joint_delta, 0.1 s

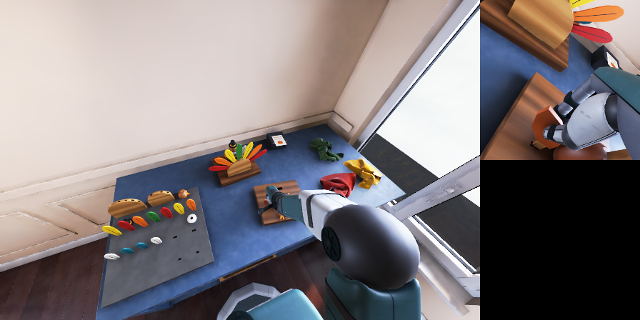R joints -71 41 113 -12 -3, 226 531 111, 3 0 -100, 29 96 1, 2, tips 15 37 125, 21 53 126, 4 55 125. Torso joints 667. Base. Head 70 50. Camera -33 246 855, 22 60 -77, 94 -34 0

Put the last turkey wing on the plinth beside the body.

R500503500494497498t502512496i499491497m501497499 B500500500
